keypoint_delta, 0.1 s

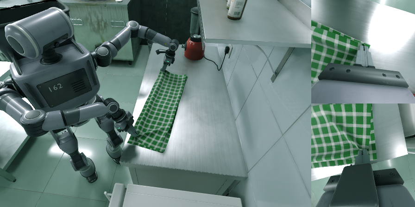R -118 763 513, 43 90 -12, -27 0 -96, 3. L 51 766 1083, -32 95 3, 9 -1 100, 2. Camera 1704, -1 72 69, 100 1 0

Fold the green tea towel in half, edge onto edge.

R502485501498499496500499505 L511488503485494497486494506
